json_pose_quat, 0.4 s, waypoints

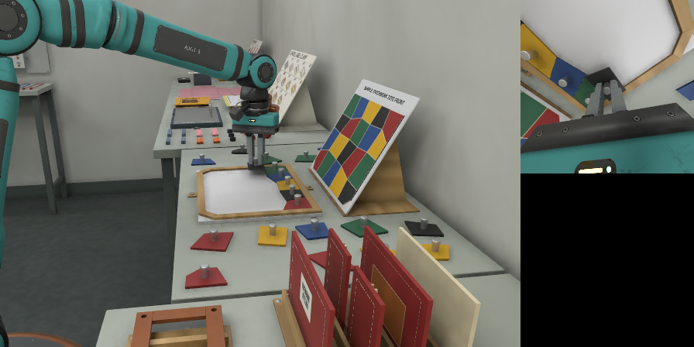R 541 499 45, 0 0 -100, -99 16 0, 13. Camera 744 -624 383, -16 94 -31, 99 17 -1
{"arm": {"position": [0.541, 0.499, 0.045], "rotation": [0.001, 0.648, -0.762, 0.002], "gripper": 0.013}}

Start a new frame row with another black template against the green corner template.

{"arm": {"position": [0.542, 0.499, 0.038], "rotation": [0.002, 0.648, -0.761, 0.001], "gripper": 0.000}}
